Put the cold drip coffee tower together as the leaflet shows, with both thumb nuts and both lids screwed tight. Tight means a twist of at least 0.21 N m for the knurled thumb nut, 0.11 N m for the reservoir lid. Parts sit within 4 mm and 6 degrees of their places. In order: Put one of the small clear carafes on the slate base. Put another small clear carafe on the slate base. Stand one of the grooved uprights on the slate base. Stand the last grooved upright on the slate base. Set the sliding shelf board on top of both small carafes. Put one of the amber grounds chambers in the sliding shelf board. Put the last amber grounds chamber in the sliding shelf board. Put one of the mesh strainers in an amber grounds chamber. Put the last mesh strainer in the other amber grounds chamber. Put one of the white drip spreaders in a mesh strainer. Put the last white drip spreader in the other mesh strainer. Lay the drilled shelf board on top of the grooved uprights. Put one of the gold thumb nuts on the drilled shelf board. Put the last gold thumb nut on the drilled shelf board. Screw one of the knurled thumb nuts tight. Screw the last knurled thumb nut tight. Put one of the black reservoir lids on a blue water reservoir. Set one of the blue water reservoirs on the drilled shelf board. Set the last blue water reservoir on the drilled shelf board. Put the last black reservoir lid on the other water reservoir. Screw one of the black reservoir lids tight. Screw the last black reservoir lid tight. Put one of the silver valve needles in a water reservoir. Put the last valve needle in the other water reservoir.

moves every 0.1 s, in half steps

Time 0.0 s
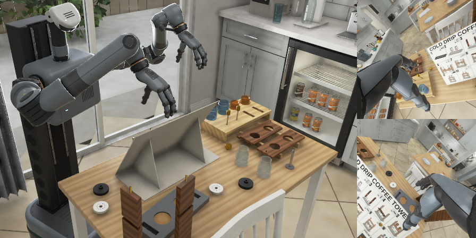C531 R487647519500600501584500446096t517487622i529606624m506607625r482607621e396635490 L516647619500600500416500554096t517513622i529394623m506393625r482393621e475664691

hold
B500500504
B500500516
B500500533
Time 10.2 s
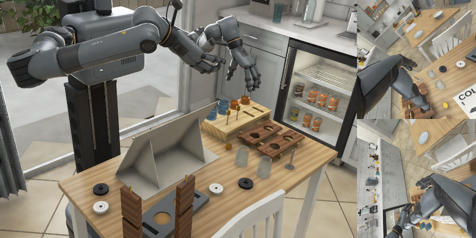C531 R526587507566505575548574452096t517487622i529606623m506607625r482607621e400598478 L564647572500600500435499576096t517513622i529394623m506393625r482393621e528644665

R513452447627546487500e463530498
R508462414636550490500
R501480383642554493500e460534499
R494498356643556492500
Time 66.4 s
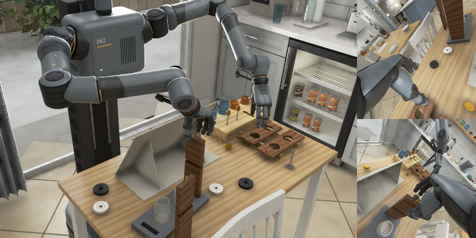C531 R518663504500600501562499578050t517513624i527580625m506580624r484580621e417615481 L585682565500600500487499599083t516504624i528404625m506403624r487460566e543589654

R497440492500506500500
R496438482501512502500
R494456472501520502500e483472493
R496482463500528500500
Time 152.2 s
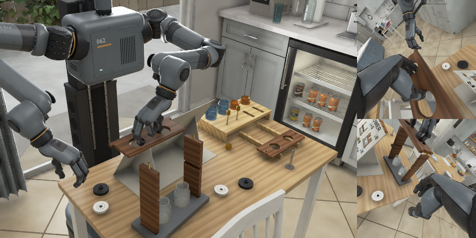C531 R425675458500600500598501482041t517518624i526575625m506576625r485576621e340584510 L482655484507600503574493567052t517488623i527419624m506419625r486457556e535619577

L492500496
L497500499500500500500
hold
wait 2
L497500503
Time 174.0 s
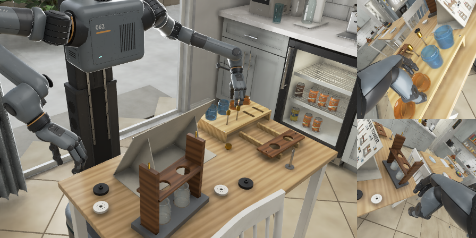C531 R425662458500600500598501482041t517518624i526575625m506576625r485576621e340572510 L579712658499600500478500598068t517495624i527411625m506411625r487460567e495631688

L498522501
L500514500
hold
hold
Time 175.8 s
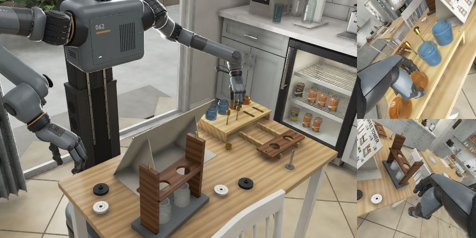C531 R425662458500600500598501482041t517518624i526575625m506576625r485576621e340572510 L579715658500600501478499598044t517480624i527420625m506420625r487460567e495632687

Lt500496500
Lt500499500i500502500m500502500
Lt500494499i500505500m500505499r500500498
Lt501489497i499507499m500508498r500500497
hold
Lt501488497i499507499m500508498r500500497
Lt501488498r500500497
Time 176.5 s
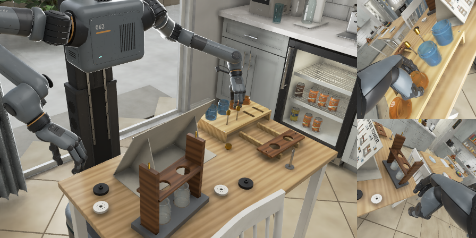C531 R425662458499600500598501482041t517518624i526575625m506576625r485576621e340572510 L579715658500600501478499598040t517478623i526421624m506421624r487460564e495632687

Lm500507499r500500497
Lr500500497
hold
Lr500499497
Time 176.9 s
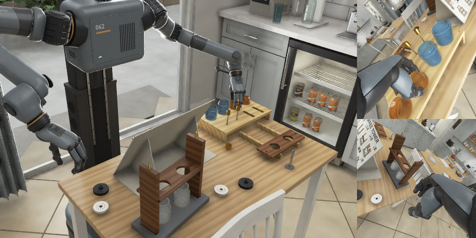C531 R425662458500600500598501482041t517518624i526575625m506576625r485576621e340572510 L579715658500600501478499598040t517478623i526421624m506421625r487460560e495632687

hold
hold
L500492500r500499499
L500484500
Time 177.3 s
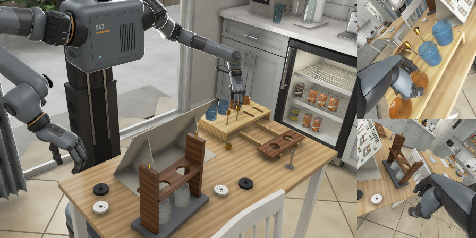C531 R425662458500600500598501482041t517518624i526575625m506576625r485576621e340572510 L579714658500600501478499598040t517479623i526421624m506421625r487459558e495632687

L500474500
L498466501
L498454501
L499442498e496470518
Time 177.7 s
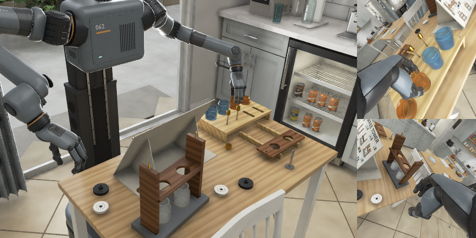C531 R425662458499600500598501482041t517518624i526575625m506576625r485576621e340572510 L579707658501600501478499597040t517479623i526422624m506421625r487458557e494629690

L502432495
L509428490
L526434472498502501500
L542448451
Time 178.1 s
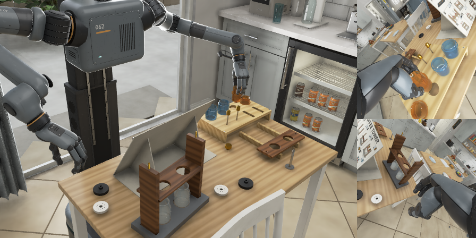C531 R425662458500600500598500482041t517518624i526575625m506576625r485576621e340572510 L581692655501600500478500598040t517479623i526422624m506421625r487458557e494623693

L555460440501504502500
L558470435e566490477
L553474428500504500500
L547474422
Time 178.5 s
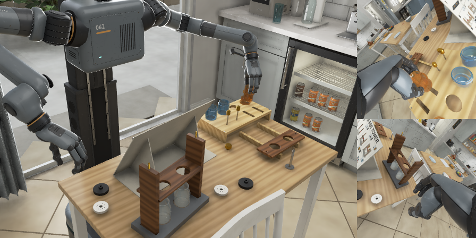C531 R425662458499600500598501482041t517518624i526575625m506576625r485576621e340572510 L593685641499600501481499598040t517479623i526422624m506421625r487458557e508622688

L535476418499502498500
L521482414
L504484409
L491484408e523492486
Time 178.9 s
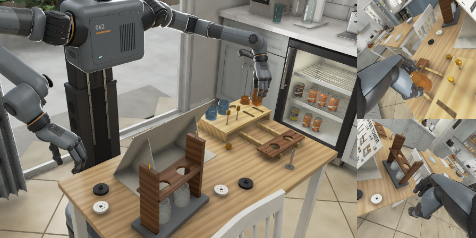C531 R425662458499600500598501482041t517518624i526575625m506576625r485576621e340572510 L598681622500600501482499598040t517479623i526422624m506421625r487458557e517622682

L481488409
L473492412
L469496411
L468496409498498501500
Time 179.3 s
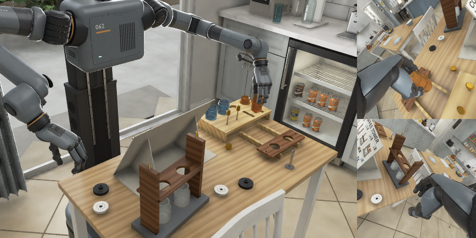C531 R425662458499600500598501482041t517518624i526575625m506576625r485576621e340572510 L593680603500600501482499598040t517479623i526422624m506422625r487458557e520621679

L466494410
L467492412499498498500
L468494414499498498500
L466496416
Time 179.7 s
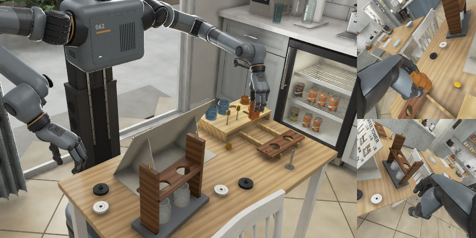C531 R425662458499600500598501482041t517518624i526575625m506576625r485576621e340572510 L586678584500600501480499598040t517479623i526422624m506422625r487458557e525622674

L463496413
L462494411498498501500
L462494410
L462496410500498500500
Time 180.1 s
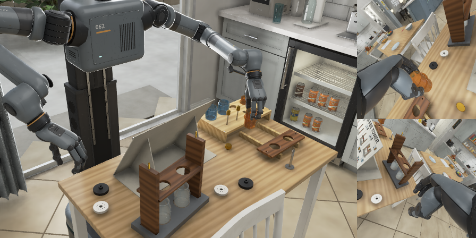C531 R425662458499600500598501482041t517518624i526575625m506576625r485576621e340572510 L578678565500600501479499598040t517479623i526422624m506422625r487458557e530627665

L461496414499496498500
L463494418
L460494417498496501500
L461494414
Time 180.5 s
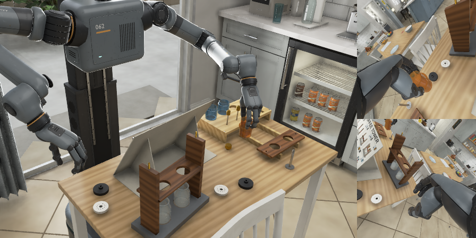C531 R425662458499600500598501482041t517518624i526575625m506576625r485576621e340572510 L570677546500600501476499597040t517479623i526422624m506422625r487458557e534633653

L461492412500496500500
L461490412499494498500
L455490414499494498500
L454492417500494500500
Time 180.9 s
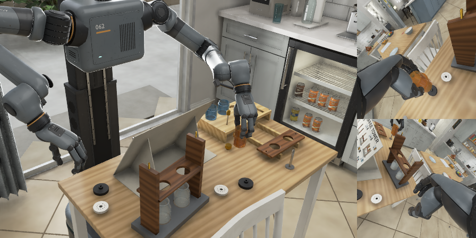C531 R425662458499600500598501482041t517518624i526575625m506576625r485576621e340572510 L561675527500600501473499596040t517479623i526422624m506422625r487458557e536638637

L452490417498494501500
L455490420497494499500
L457488420499494498500
L458488417500494500500
